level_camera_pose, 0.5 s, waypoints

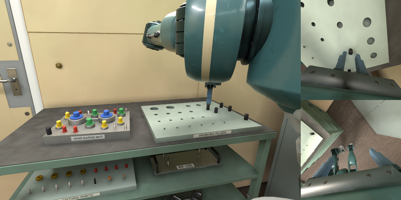R 583 44 437, 0 100 0, 94 0 -35, 110. L 282 224 736, 0 100 0, 36 0 93, 28. Base. Camera 292, 0 29 96, 100 1 0
R646511359500600500594500465110 L571556434500600500536500593028 B500500500

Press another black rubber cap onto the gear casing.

L570561434501600500537500593028
